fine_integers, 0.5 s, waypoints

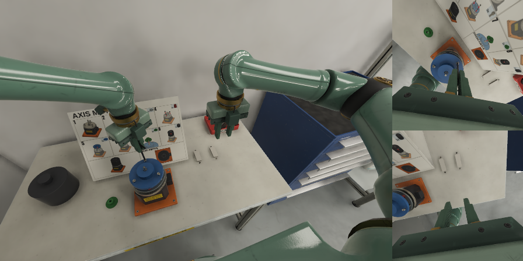R 416 -214 263, 0 0 -100, -3 -100 0, 30. L 466 55 235, 0 0 -100, 60 -80 0, 4. Base. Camera 120 -25 628, 66 -21 -72, -31 -95 0
41638,-21380,26278,31384,-497,-62,2955,46628,5528,23485,29771,9946,55,436,0,0,0

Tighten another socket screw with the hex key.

41586,-21380,26320,31414,-383,-25,2955,46538,5485,23022,30618,6911,51,0,-7,-1,-11
